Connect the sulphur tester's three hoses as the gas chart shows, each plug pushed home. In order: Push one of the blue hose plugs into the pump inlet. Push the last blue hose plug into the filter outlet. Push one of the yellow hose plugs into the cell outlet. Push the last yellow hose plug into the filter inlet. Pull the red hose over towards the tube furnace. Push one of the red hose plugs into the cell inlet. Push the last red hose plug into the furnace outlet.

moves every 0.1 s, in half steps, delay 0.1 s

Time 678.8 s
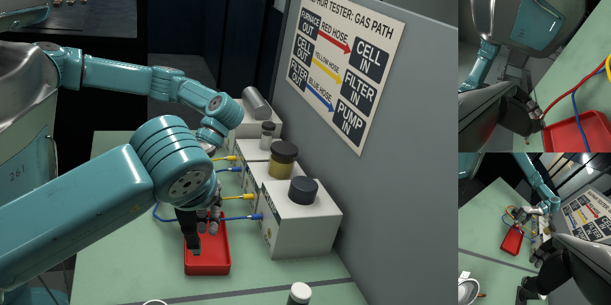C531 R505601362515599496523500597030t515524624i521569625m504569625e435579311 L494634422516591462586506551008t515467625i521445626m505444626e470599507

hold
hold
hold
hold
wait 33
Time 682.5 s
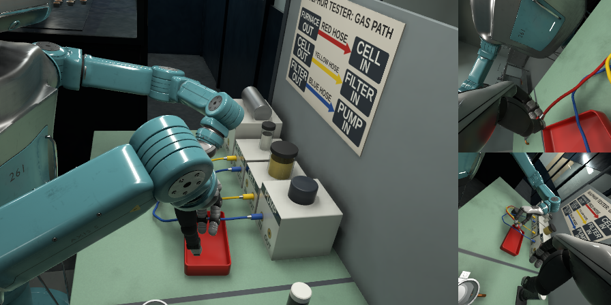C531 R505601362515599496523500597030t515524624i521569625m504569625e435579311 L494634422516591462586506551008t515467625i521445626m505444626e470599507

hold
hold
hold
hold
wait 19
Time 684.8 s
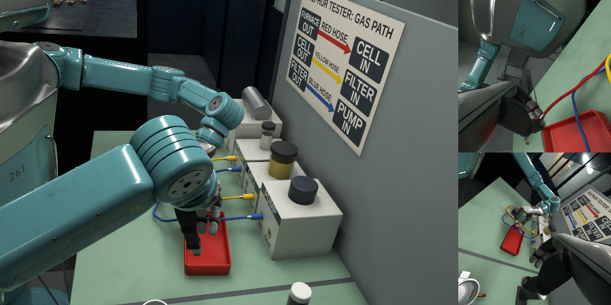C531 R505601362515599496523500597030t515524624i521569625m504569625e435579311 L494634422516591462586506551008t515467625i521445626m505444626e470599507

L507500507500492500500
L511500514500486500500
L515500521500482500500
L518500526500480500500
